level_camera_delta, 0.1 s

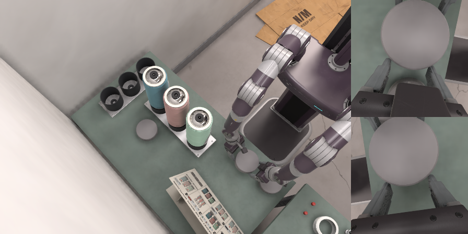R 267 1504 354, 28 91 -30, -71 -1 -70, 72. L 359 1503 260, -29 91 29, 71 0 71, 73. Base. Camera 1574, -4 94 35, 100 4 0

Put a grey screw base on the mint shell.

R505470494499500499499 L499470502502500501499 B500500500
